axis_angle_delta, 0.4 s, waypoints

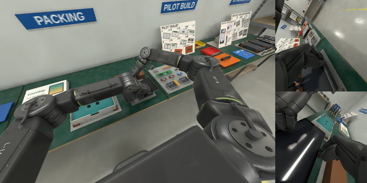R 540 -208 72, -8 1 -100, 0 100 1, 0, tips 11 35 104, 14 44 106, 5 37 57, -8 34 51, -18 34 46. L 410 -211 70, 17 0 -99, 0 100 0, 0, tips 17 -36 105, 15 -44 106, 6 -37 59, -8 -35 51, -18 -33 46. Base. Camera 124 -36 525, 57 -27 -77, -43 -91 0

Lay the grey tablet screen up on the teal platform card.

right position: 0.5 9.4 2.4; rotation: 0.45 0.89 0.01 0.6; thumb: 0.2 0.3 -0.1; index: 0.1 -0.6 -0.2; middle: 0.0 0.0 0.0; ring: 0.0 0.0 0.0; little: 0.0 0.0 0.1
left position: 1.6 9.6 2.5; rotation: 0.91 0.42 -0.06 0.7; thumb: -0.4 -0.6 -0.2; index: 0.0 0.7 -0.2; middle: 0.0 0.0 0.0; ring: 0.0 0.0 0.0; little: 0.0 0.0 0.0
base: 0.0 0.0 0.0
